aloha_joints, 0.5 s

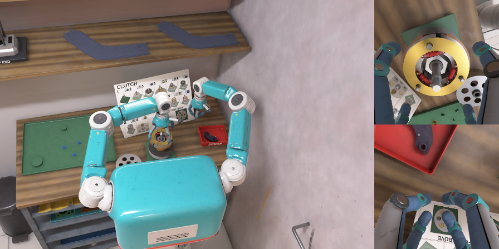R joints 106 47 -118 69 125 -66 -41, 576 -269 127, 0 1 -100, 34 94 1, 24, tips 0 -19 123, 19 0 123, 0 19 123, -19 0 123. L joints 96 15 -68 76 -88 95 -76, 436 -49 180, -1 0 -100, -91 -41 1, 120, tips 0 67 124, 67 0 123, 0 -66 124, -67 0 123. Torso joints 413. Base. Camera -672 176 1555, 63 -20 -75, -21 -97 9
[1.672, 0.262, -1.193, 1.318, -1.528, 1.663, -1.326, 0.95, 0.000, 0.067, 0.124, 0.067, 0.000, 0.123, 0.000, -0.066, 0.124, -0.067, 0.000, 0.123, 1.843, 0.818, -2.058, 1.204, 2.186, -1.150, -0.714, 0.19, 0.000, -0.019, 0.123, 0.019, 0.000, 0.123, 0.000, 0.019, 0.123, -0.019, 0.000, 0.123, 0.413, 0.000, 0.000, 0.000]

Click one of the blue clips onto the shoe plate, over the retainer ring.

[1.663, 0.426, -1.159, 1.428, -1.494, 1.706, -1.354, 0.74, 0.000, 0.053, 0.123, 0.050, 0.000, 0.123, 0.000, -0.051, 0.123, -0.050, 0.000, 0.122, 1.843, 0.817, -2.058, 1.203, 2.186, -1.151, -0.715, 0.20, 0.000, -0.018, 0.123, 0.018, 0.000, 0.123, 0.000, 0.019, 0.123, -0.019, 0.000, 0.123, 0.413, 0.000, 0.000, 0.000]
